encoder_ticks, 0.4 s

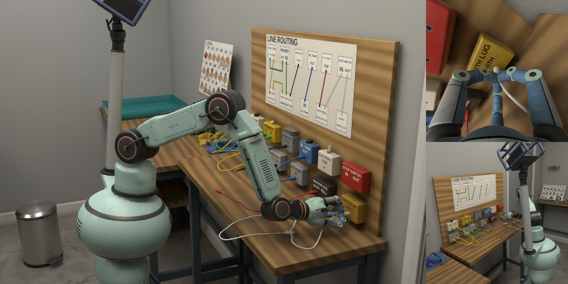R joints 49 54 96 125 65 24, 554 -401 49, 97 -1 -24, -24 0 -97, 0, tips 0 -4 131, 6 3 131, -5 4 130. Torso joints 280. Base. Camera -290 -1508 714, 33 90 -29, 94 -35 -2
2603,2661,3142,3468,2785,2327,0,0,-4,131,6,3,131,-5,4,130,280,0,0,2048

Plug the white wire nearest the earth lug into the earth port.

2607,2644,3153,3462,2783,2333,24,0,-23,132,20,11,132,-19,11,132,280,0,0,2048
